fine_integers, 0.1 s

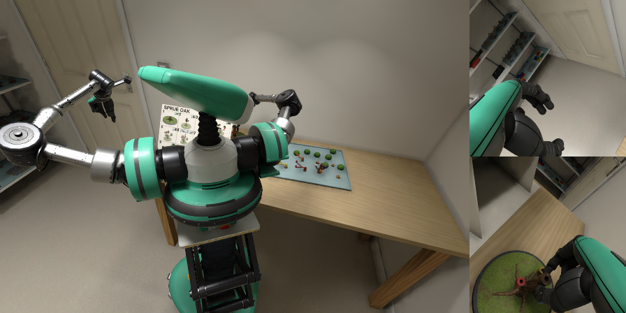R 627 -262 105, 0 0 -100, 51 86 1, 9, tips 16 31 124, 16 63 125, 7 45 63, -10 43 56, -22 42 51. L 475 368 331, 0 0 -100, -85 -53 0, 45, tips 15 -16 124, 24 -76 125, 6 -77 125, -10 -40 66, -21 -39 59. Base. Camera -513 91 835, 74 -23 -63, -28 -96 3
62691,-26245,10469,8358,30246,89,861,1552,3078,12433,1554,6335,12521,678,4542,6278,-997,4322,5608,-2196,4177,5077,47534,36835,33093,-27448,15203,51,4538,1529,-1636,12415,2380,-7643,12501,635,-7703,12515,-1016,-4028,6596,-2122,-3875,5932,0,0,0

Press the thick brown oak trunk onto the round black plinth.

61474,-27256,12329,6899,30617,90,1413,1552,2578,12433,1554,6735,12521,678,4542,6478,-997,4222,5708,-2196,4077,5177,47505,36848,33100,-27448,15203,47,4550,1531,-1591,12382,2378,-7611,12497,636,-7704,12512,-1020,-4034,6614,-2085,-3877,5928,10,-5,-3
